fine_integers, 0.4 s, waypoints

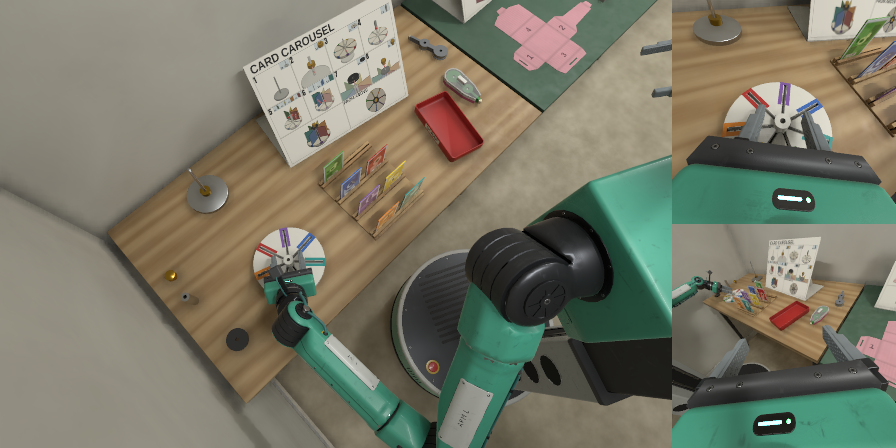R 400 -343 1037, 35 87 -35, 92 -39 -5, 110. L 305 565 815, 80 -10 -59, -12 -99 0, 54. Base. Camera 45 526 1767, 31 -10 -95, -32 -95 0
39957,-34312,103710,-18062,-11571,-12091,11000,30473,56476,81501,27453,-1675,13998,5407,0,0,0

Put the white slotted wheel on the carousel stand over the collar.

39974,-34296,103706,-18062,-11575,-12095,11000,30551,56469,79361,27451,-1663,14009,4313,0,2,3
